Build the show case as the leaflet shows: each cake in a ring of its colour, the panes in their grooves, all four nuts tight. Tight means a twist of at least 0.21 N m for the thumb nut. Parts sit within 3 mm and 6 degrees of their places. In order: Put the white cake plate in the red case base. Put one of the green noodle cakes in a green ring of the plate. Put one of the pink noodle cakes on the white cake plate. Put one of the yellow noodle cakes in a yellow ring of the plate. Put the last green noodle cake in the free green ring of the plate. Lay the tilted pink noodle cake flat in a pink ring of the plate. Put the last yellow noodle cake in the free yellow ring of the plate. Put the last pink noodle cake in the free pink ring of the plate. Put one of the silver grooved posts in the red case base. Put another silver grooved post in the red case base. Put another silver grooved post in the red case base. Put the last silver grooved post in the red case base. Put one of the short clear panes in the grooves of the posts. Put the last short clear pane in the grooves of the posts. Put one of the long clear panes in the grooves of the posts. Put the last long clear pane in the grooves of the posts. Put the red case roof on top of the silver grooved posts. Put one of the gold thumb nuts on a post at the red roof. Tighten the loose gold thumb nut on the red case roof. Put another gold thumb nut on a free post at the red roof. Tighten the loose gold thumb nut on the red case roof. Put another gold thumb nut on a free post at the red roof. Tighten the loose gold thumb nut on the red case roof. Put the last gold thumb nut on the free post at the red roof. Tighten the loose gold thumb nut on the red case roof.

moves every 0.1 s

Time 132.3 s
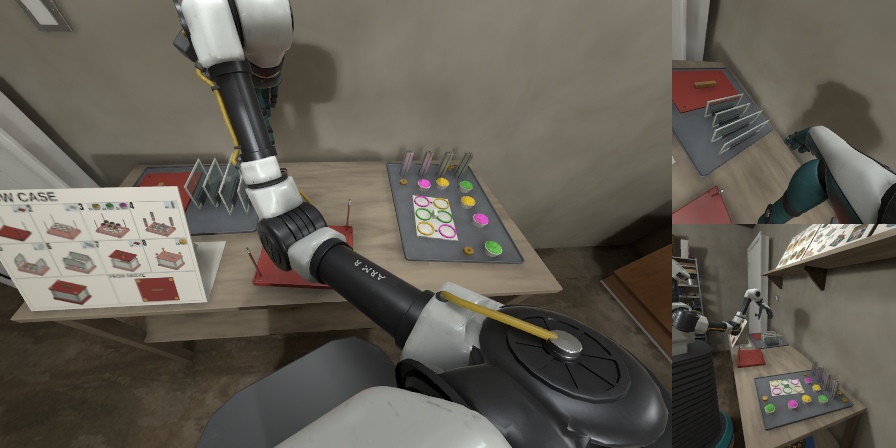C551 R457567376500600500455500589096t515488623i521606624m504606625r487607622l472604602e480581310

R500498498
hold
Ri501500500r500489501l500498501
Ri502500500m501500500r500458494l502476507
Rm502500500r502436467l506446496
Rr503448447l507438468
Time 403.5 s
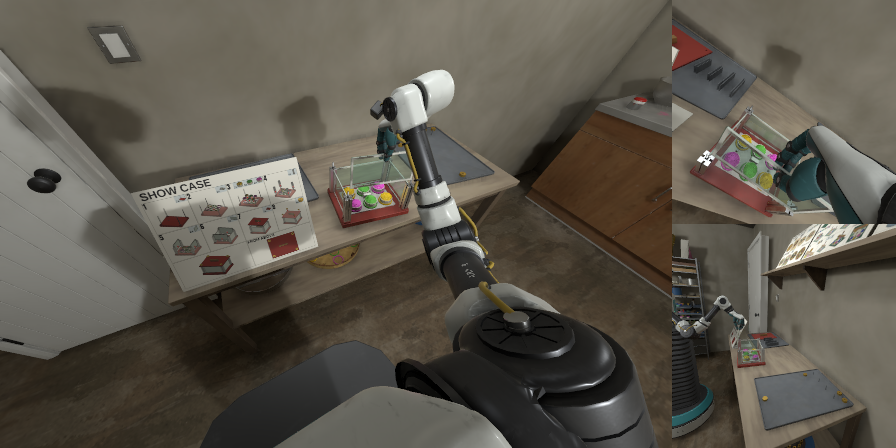C549 R534594399501600497472503596000t515539624i524554625m506553625r490541559l478541553e557600322

R502504499504497502500
R504510499506494504500
R504514498505495503500
R501513498
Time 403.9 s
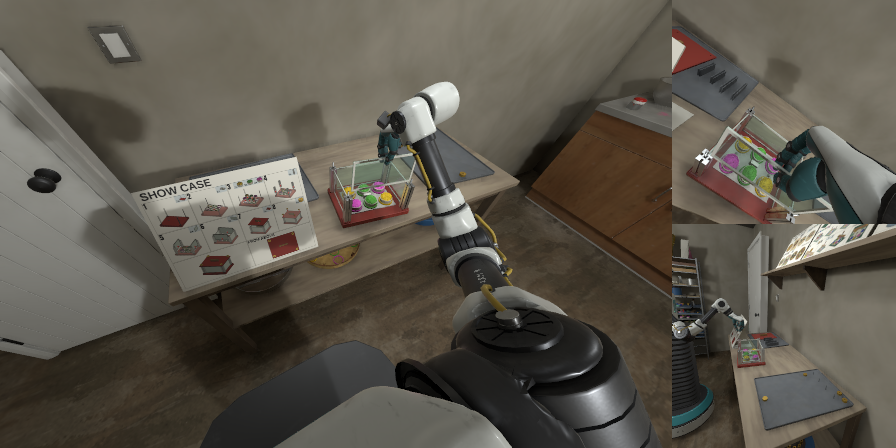C549 R535598400498600503467496594000t515539624i524554625m506553625r490541559l478541553e566601317

R499509498501499501500
hold
R499498499
hold
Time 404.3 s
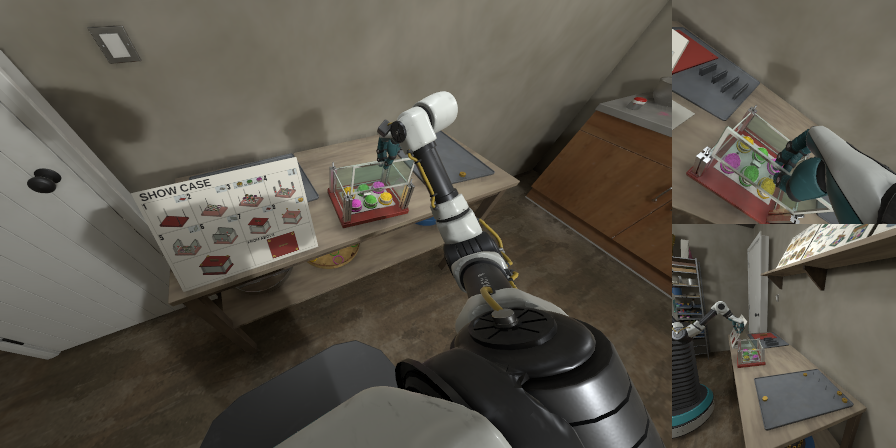C549 R535601399497600504466495594000t515539624i524554625m506553625r490541559l478541553e568602315

hold
hold
hold
R499498498500501500500
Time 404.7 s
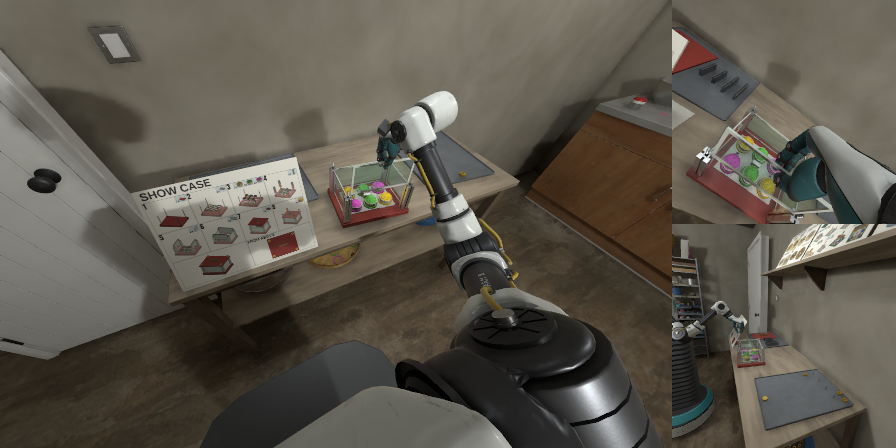C549 R535601400497600504466495594000t515539624i524554625m506553625r490541559l478541553e568602315

R499499498501501500500
R499501498
R500501498
R500501498
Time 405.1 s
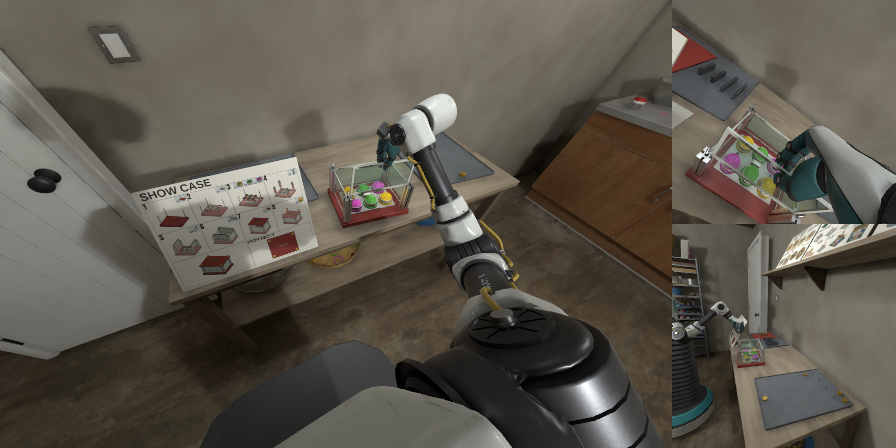C549 R535602399497600505467495594000t515539624i524554625m506553625r490541559l478541553e569602315

R500501498500499500500
R501501498
R501500499
hold
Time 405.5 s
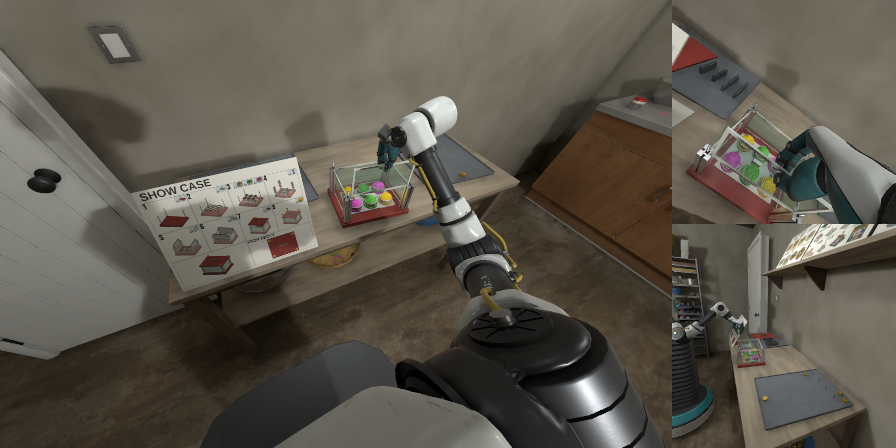C549 R535603399497600504466495594000t515539624i524554625m506553625r490541559l478541553e570602314

R499499499500500499500
R498499499501501498500
R498499499
R498499499501501499500
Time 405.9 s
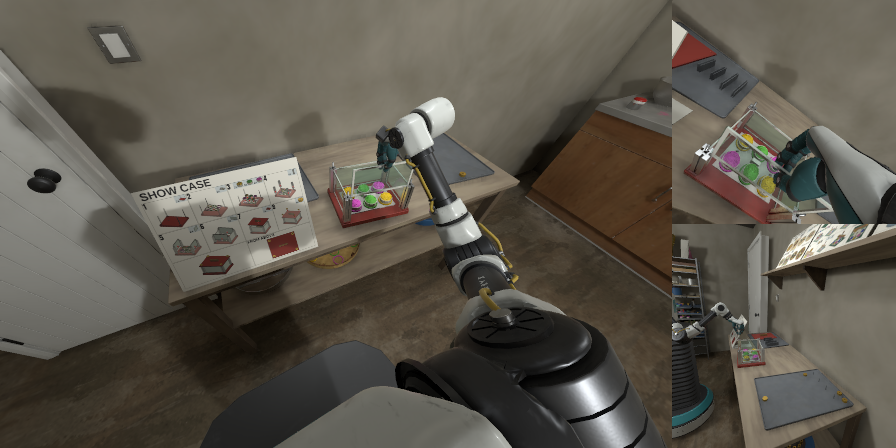C549 R535604399499600505467495594000t515539624i524553625m506553625r490541559l478541553e568603314

R498500499
R497500498500500498500
hold
hold
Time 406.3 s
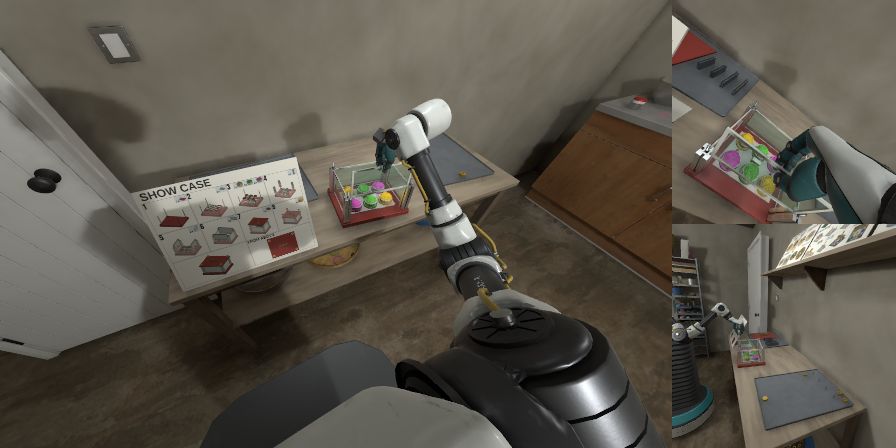C549 R534604399500600505467495594000t515539624i524553625m506553625r490541559l478541553e566604314

hold
hold
R499504498501500500500
R499511498502499501500
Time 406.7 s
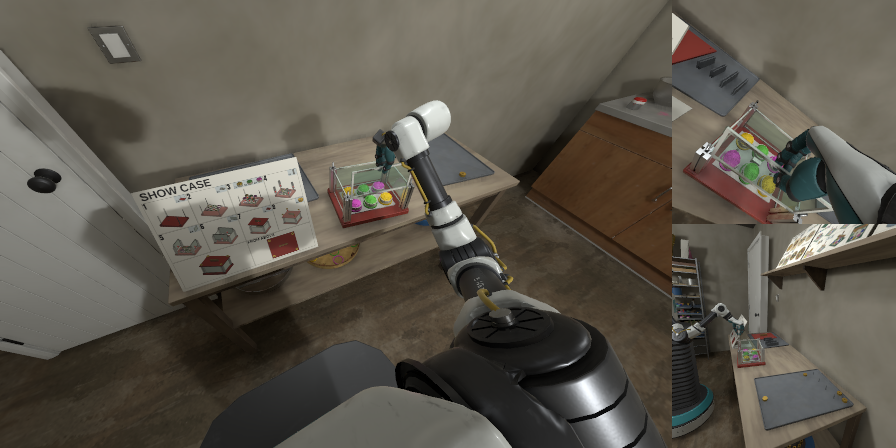C549 R534606399501600506467495594000t515539624i524553625m506553625r490541559l478541553e567605314

R499517498
R499520498
R499520499
R499517499
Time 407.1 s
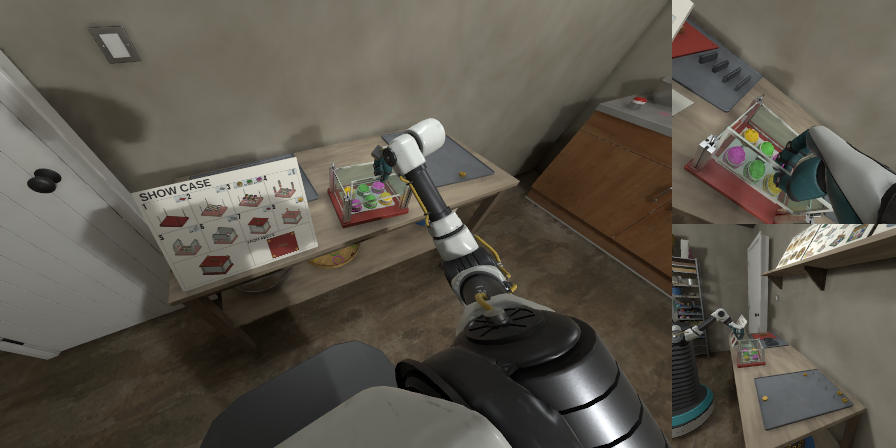C549 R534615399500600507466493594000t515539624i524554625m506553625r490541559l478541553e569608310

R499509499
R500503499
hold
hold
hold
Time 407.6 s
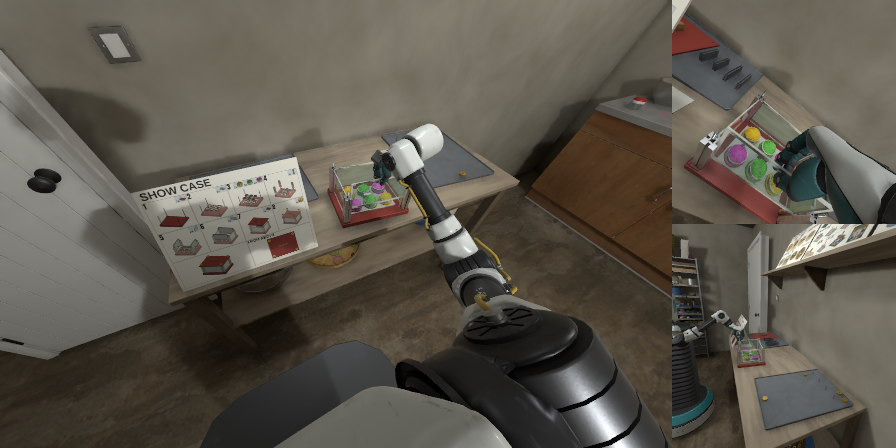C549 R534617399500600507466493594000t515539624i524554625m506553625r490541559l478541553e569609308

R499505499501500502500
R500513498501499503500
R501520498501499502500
R501521498501500501500
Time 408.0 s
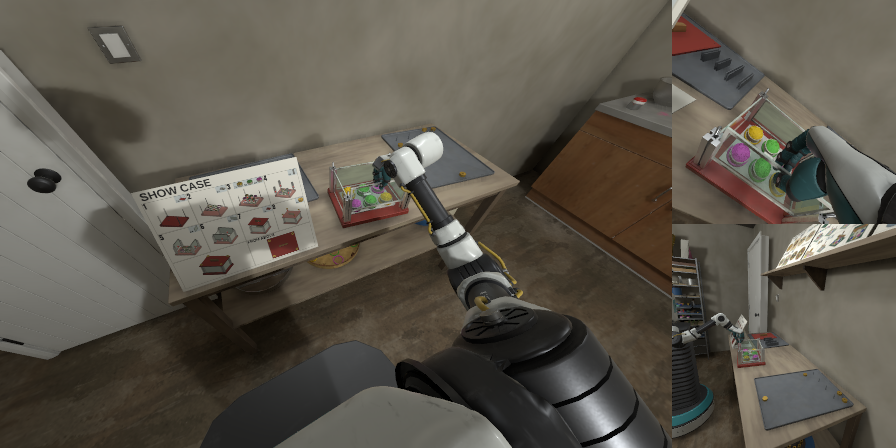C549 R535622399497600508466492594000t515539624i524554625m506553625r490541559l478541553e571610306

R500519498
R499516498
R498512499
R498508499
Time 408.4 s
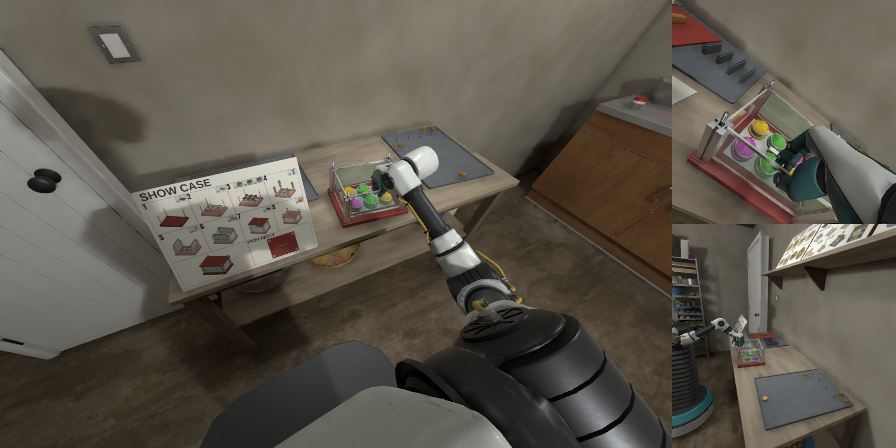C549 R534630399497600508466491594000t515539624i524554625m506553625r490541559l478541553e571613303

R499503499
hold
R500500499
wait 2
R499499499
Rt501505499m500498499
Rt500502500i500499500m500499500
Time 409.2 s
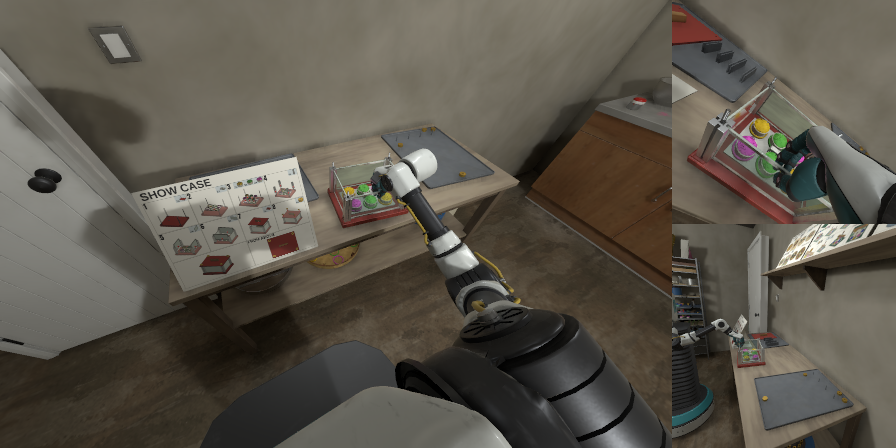C549 R534631399497600508466491594000t515538625i524554626m507553626r490541559l478541553e570613302

Rt500499500i500501500m500501500
Rt500497500i500503500m500503500
Rt500495500i500506500m500505500
Rt500492500i500508500m500509500r500500502l500499502
Rt500495500r500500504l500499504
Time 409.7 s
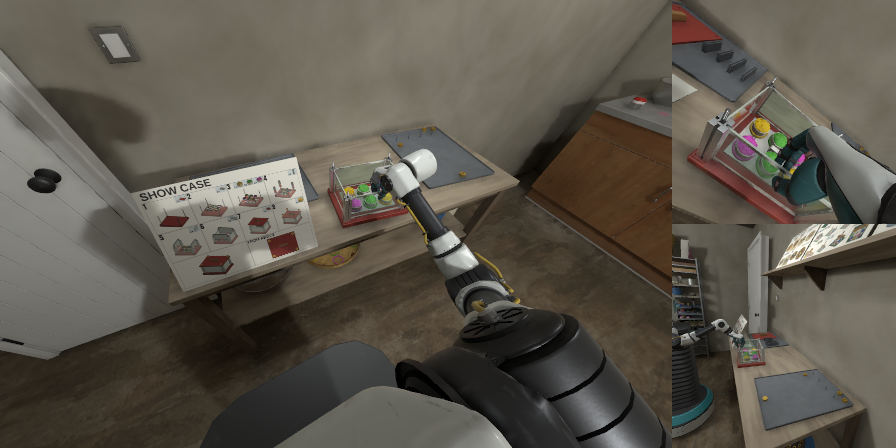C549 R534631399497600508466491594013t515532625i524560625m507560625r490541560l478540554e570613302

Rt500498500
Rm500501500r500500503l500500503
Rr500500502
R499496499r500500502l501500502
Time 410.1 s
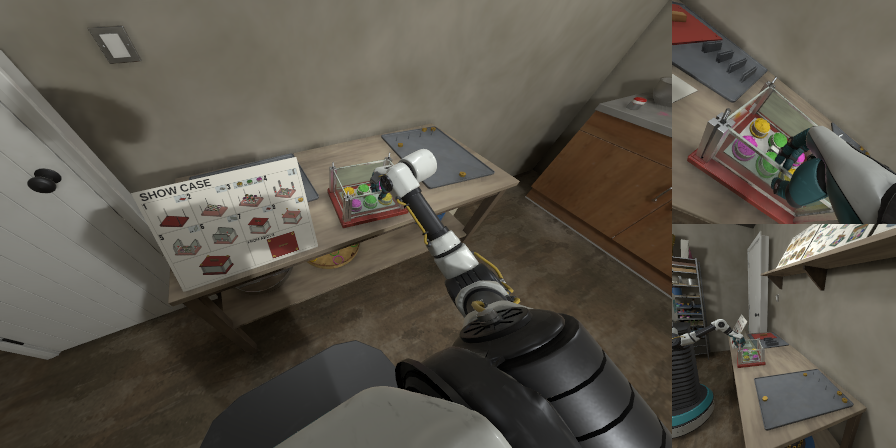C549 R534631399497600508466491594016t515531625i524563625m507562625r490541563l478540557e570613302

R499486499r500500502
R497475498t500494500i500505500m500506500
R488467494500501500500t500490500i500510500m500510500r500499501l500499501
R477465490500502500500
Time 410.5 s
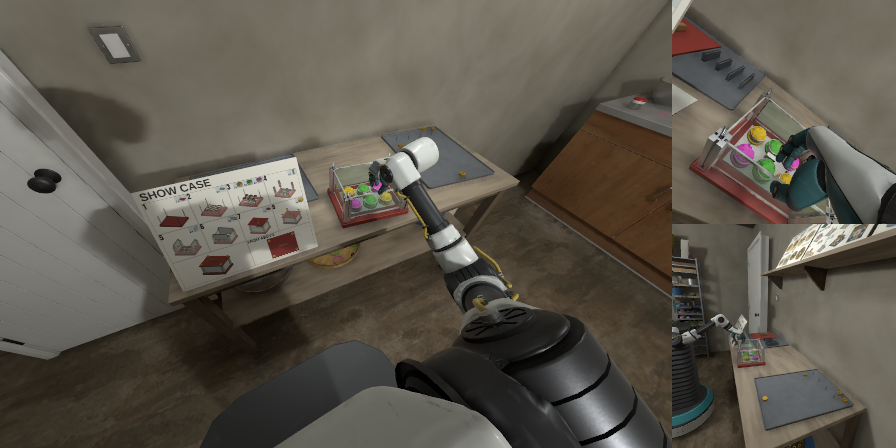C549 R532623399496600508467491594025t515527625i524567625m507567625r490541565l479540559e569612305

R470465487500502500500r500499501
R468466486500502500500
R474473488
R481482491
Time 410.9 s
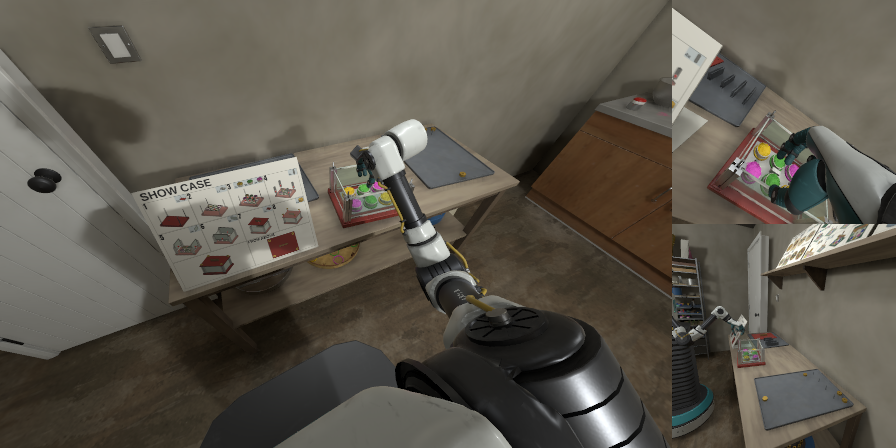C549 R521610394496600509469491595036t515522625i524572625m507572625r490540566l478539559e556614310

R490491494
hold
hold
hold
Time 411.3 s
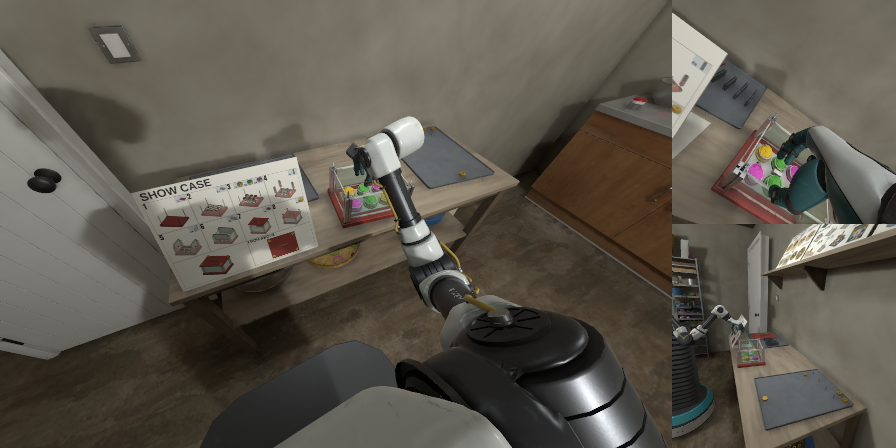C549 R519609393497600508469491595036t515521625i524572625m507572625r490540566l478539559e552615310

hold
R499497498
R499491498e501492499
R499482498e500483498
R499473498e500475499
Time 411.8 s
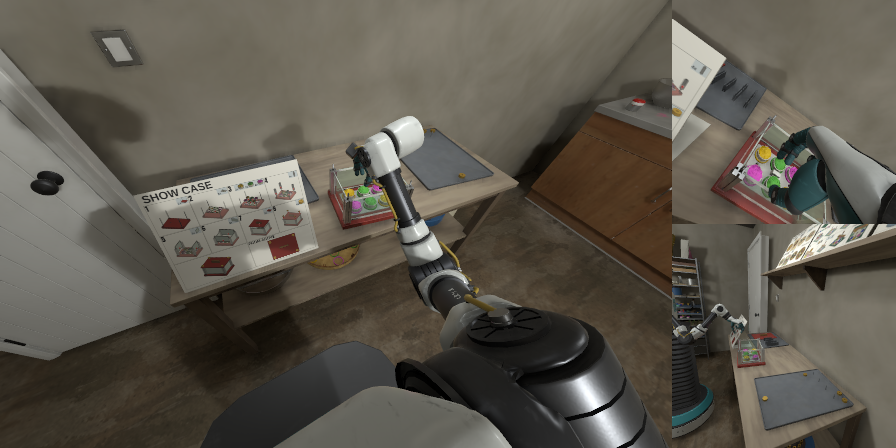C549 R518608393497600508469491595036t515521625i524572625m507572625r490540566l478539559e551615311

R499471498e500474500
R500473498e500475500
R500477499e501477499
R499480499e501479498
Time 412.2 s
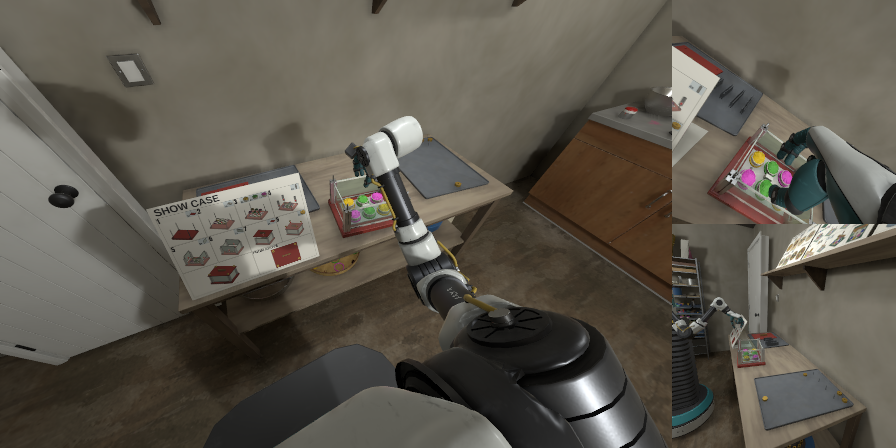C548 R517607394497600508469491595036t515521625i524572625m507572625r490540566l478539559e550613313

R499480499e501479498
R499479498e502479498
R500480498e502479498
R499484499e503481497
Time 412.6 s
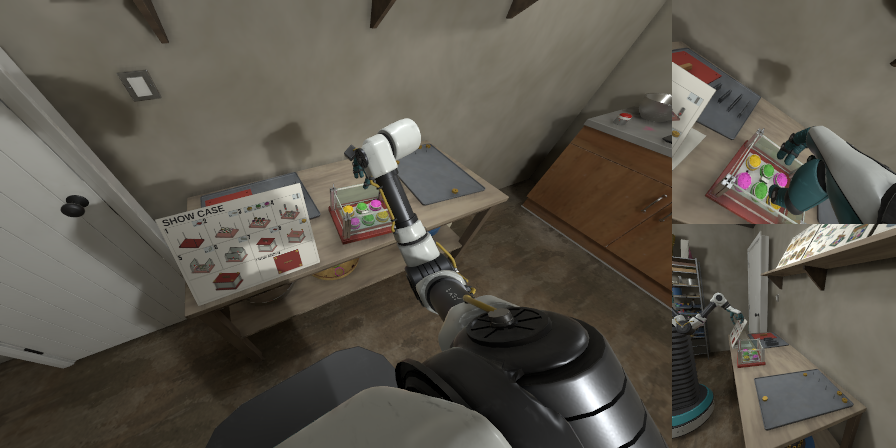C548 R517608395497600508469491595036t515521625i524572625m507572625r490540566l478539559e549613313

R499491499e503488497
hold
hold
hold
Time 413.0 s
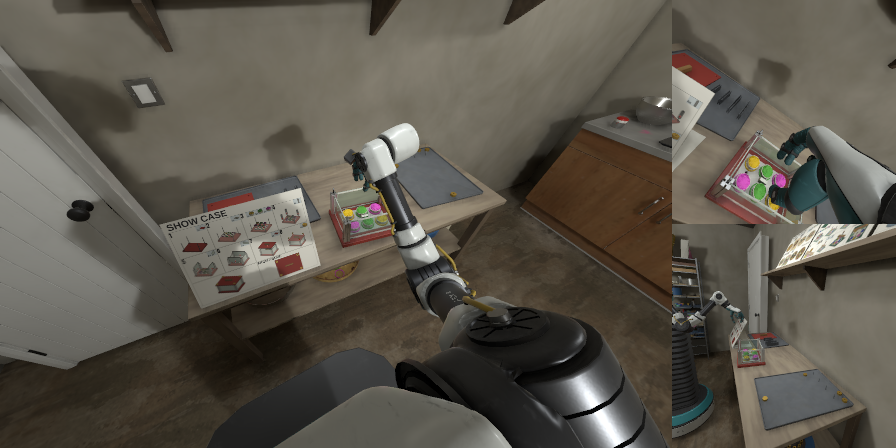C548 R517610396497600508469491595036t515521625i524572625m507572625r490540566l478539559e549615312

hold
hold
B500500501
B501499506
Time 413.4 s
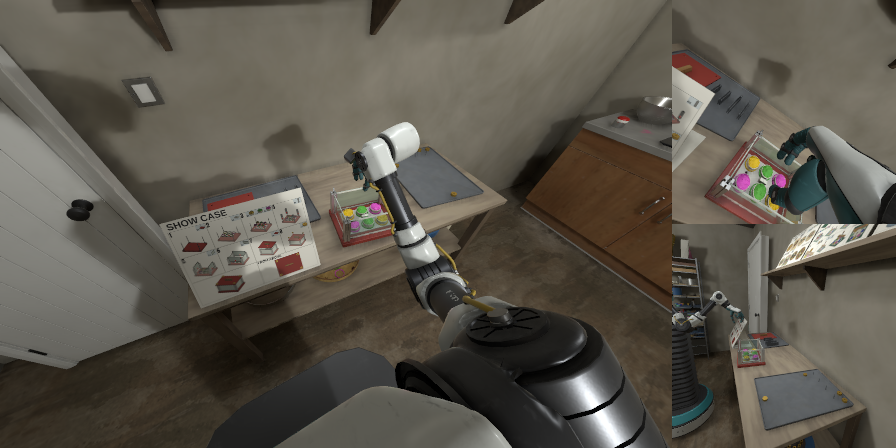C548 R517609396497600508469491595036t515521625i524572625m507572625r490540566l478539559e549615313

B503497515
B505496524
B507495532
B509494540
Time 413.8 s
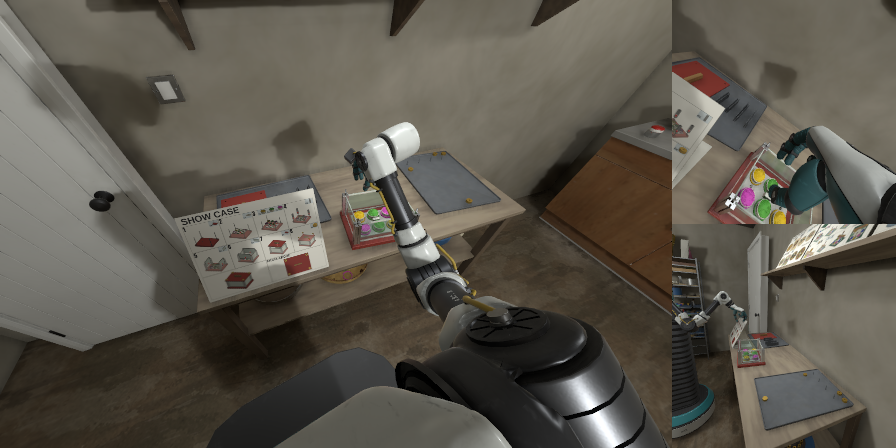C547 R517609396496600508469491595036t515521625i524572625m507572625r490540566l478539559e550615312

B511492547
B512491554
B513491560
B514490566
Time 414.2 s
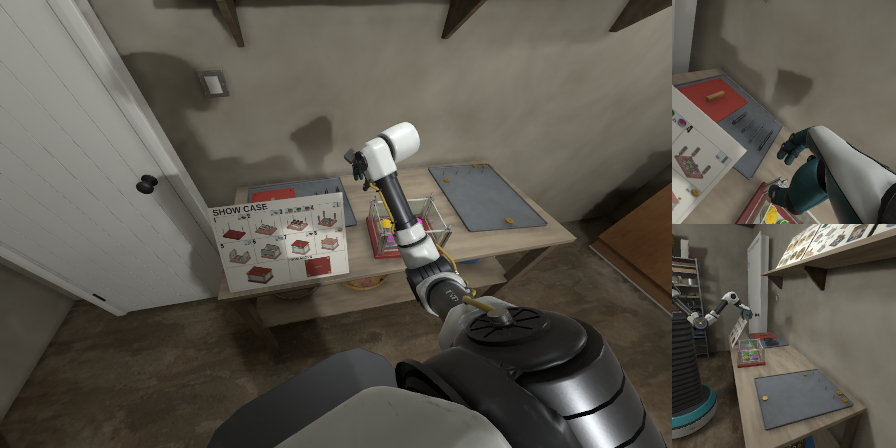C547 R517609396496600508469491595036t515521625i524572625m507572625r490540566l478539559e550615310

B516489572
B517488575
B518488580
R499499500 B518488581
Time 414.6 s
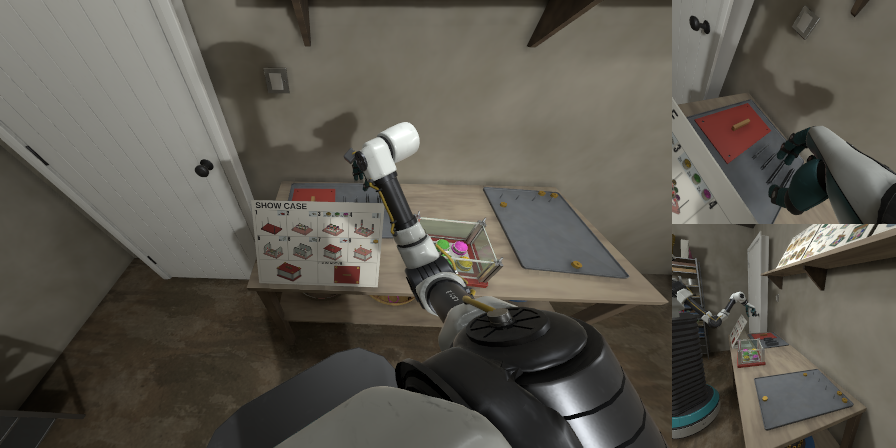C548 R517609396497600508469491595036t515521625i524572625m507572625r490540566l478539559e548615313

B518487583
B518487585
B518487584
B519487584
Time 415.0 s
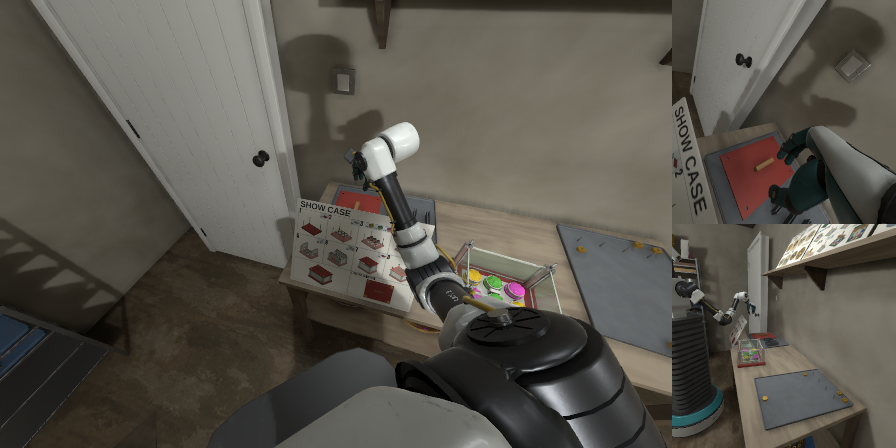C548 R517609396497600508469491595036t515521625i524572625m507572625r490540566l478539559e548615313

B518488581
B518488578
B517488575
B516489572
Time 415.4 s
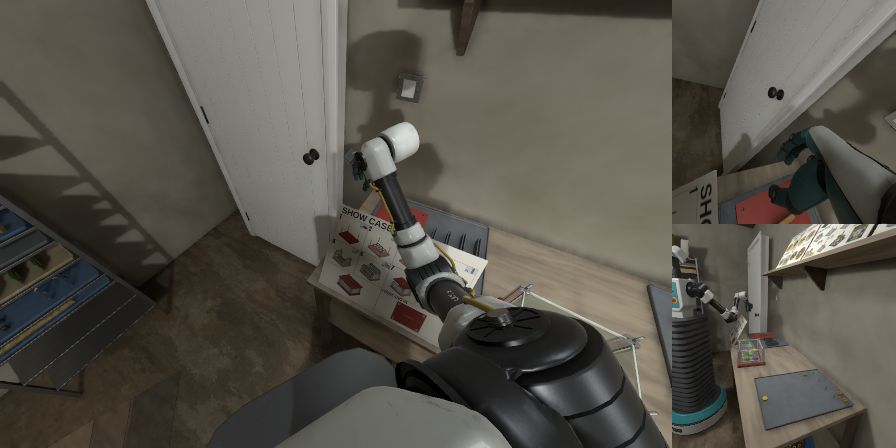C548 R517609395497600508469491595036t515521625i524572625m507572625r490540566l478539559e548615312

B514490566
B513491560
B512491554
B510492547
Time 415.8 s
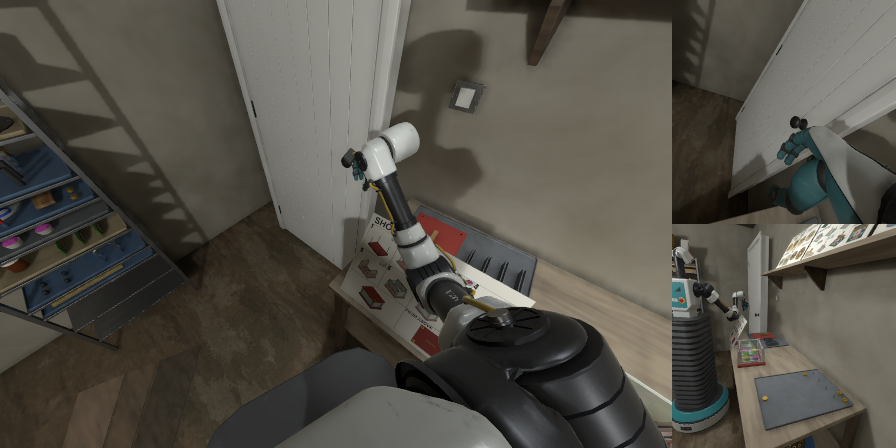C548 R517609395497600508469491595036t515521625i524572625m507572625r490540566l478539559e550615311

B508494540
B507495532
B505496523
B503498515
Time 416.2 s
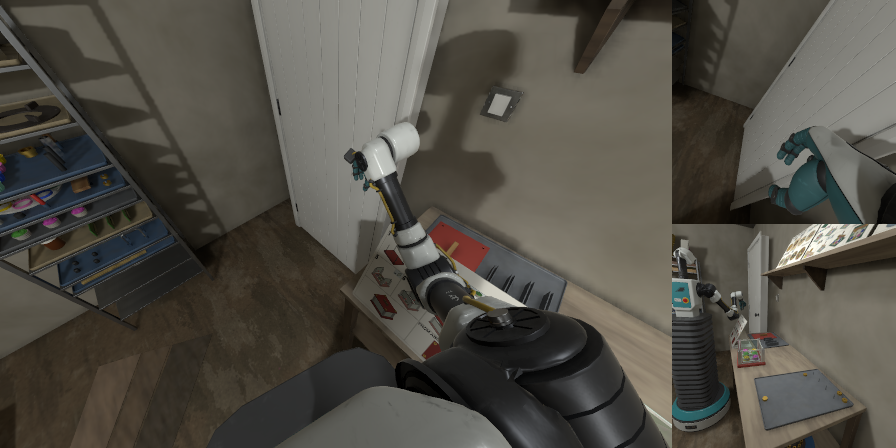C548 R517609395497600508469491595036t515521625i524572625m507572625r490540566l478539559e549615311

hold
hold
hold
hold
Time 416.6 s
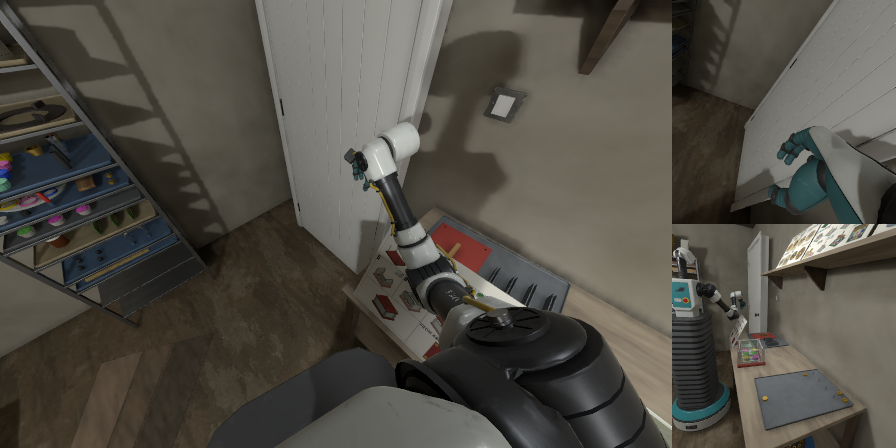C548 R517609396497600508469491595036t515521625i524572625m507572625r490540566l478539559e549615313

hold
hold
hold
hold
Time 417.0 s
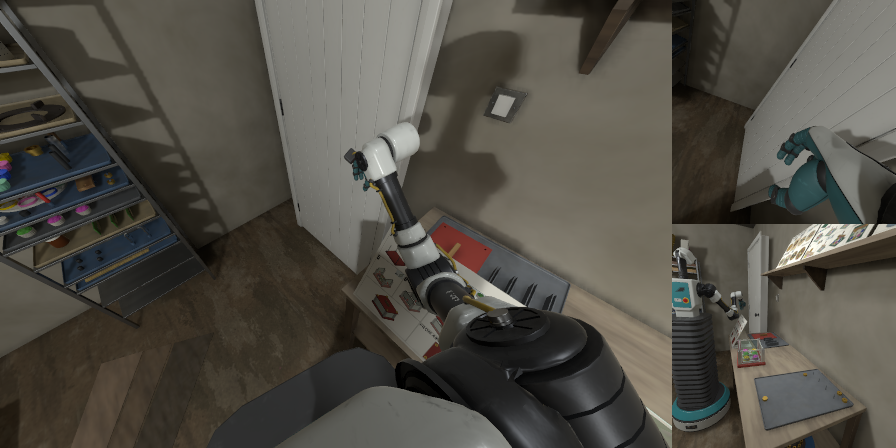C548 R517609396497600508469491595036t515521625i524572625m507572625r490540566l478539559e549615312

R503482500
R507466503500499500500
R516453507
R524455510499498499500
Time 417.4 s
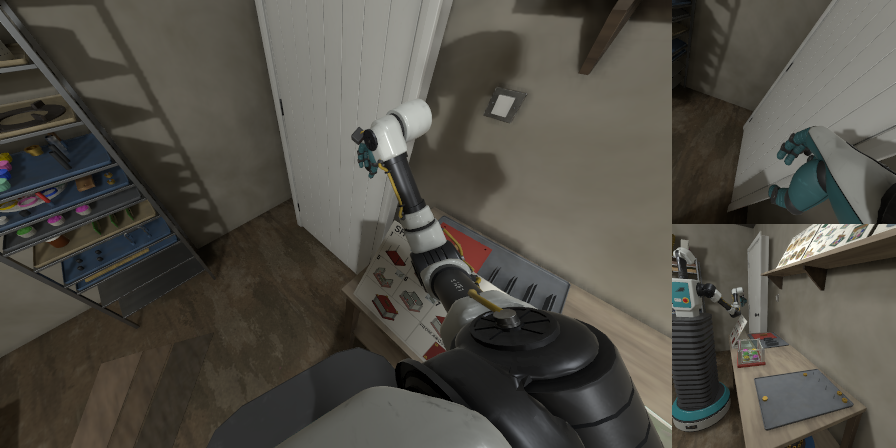C548 R522596398497600508468491594036t515521625i524572625m507572625r490540566l478539559e551609318

R537472513499498499500
R546496514498497500500
R549517513498496500500
R546529510498495500500
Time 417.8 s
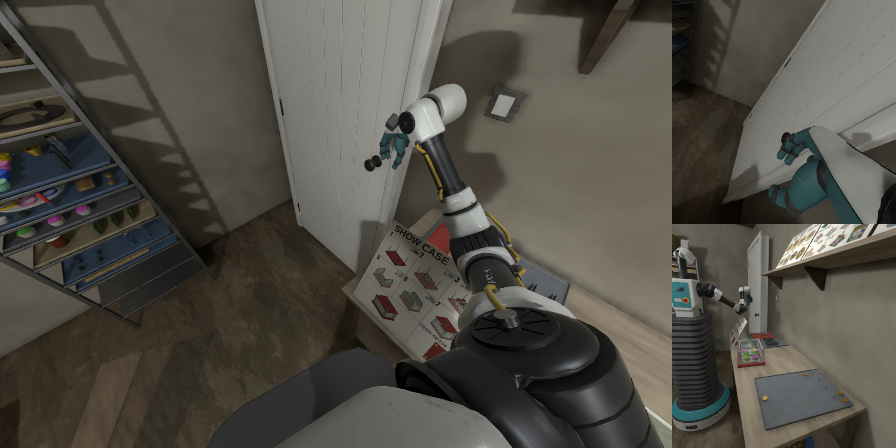C548 R540597404497600505463495593036t515521625i524573625m507572625r490540566l478539559e569598319

R542536507498494499500
R540537505499493499500
R539537502499491499500
R541537500499491499500
